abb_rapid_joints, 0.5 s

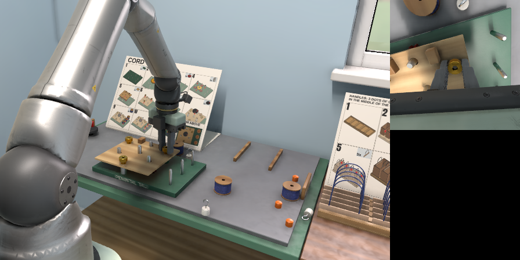R joints -14 41 -5 94 5 45 18, 591 106 80, 0 0 -100, -18 -98 0, 22. Torso joints 479. Base. Camera -250 -387 539, 84 40 -38, 44 -89 5
MoveAbsJ [-14.4,41.4,-4.9,93.5,4.6,45.1,17.9], vmax, fine, tool0;
g_MoveTo 22.5;
Set_torso [479.4];
Set_base [0.0,0.0,0.0];

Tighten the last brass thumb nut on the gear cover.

MoveAbsJ [-25.0,43.1,-20.0,93.3,18.6,46.9,69.8], vmax, fine, tool0;
g_MoveTo 0.0;
Set_base [-0.1,0.0,0.0];
